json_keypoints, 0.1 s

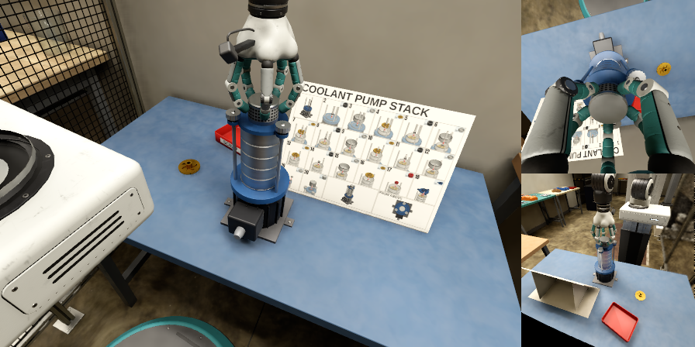R 460 -88 326, 0 0 -100, 86 51 0, 56, tips 0 -36 147, 34 -11 147, 21 30 147, -21 29 147, -34 -11 147. Base. Camera 34 -304 584, 66 33 -68, 48 -88 3
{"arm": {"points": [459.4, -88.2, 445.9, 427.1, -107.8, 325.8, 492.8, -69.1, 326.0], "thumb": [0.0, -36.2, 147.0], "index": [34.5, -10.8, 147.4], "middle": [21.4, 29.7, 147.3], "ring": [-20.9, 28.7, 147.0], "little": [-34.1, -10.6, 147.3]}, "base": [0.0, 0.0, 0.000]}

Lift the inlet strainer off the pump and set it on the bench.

{"arm": {"points": [459.7, -88.2, 445.7, 435.5, -103.1, 325.6, 485.2, -73.8, 325.8], "thumb": [0.0, -13.2, 136.4], "index": [3.1, -1.0, 131.0], "middle": [2.1, 3.0, 130.8], "ring": [-2.2, 3.7, 131.5], "little": [-3.3, -0.8, 130.9]}, "base": [0.0, -0.2, 0.000]}
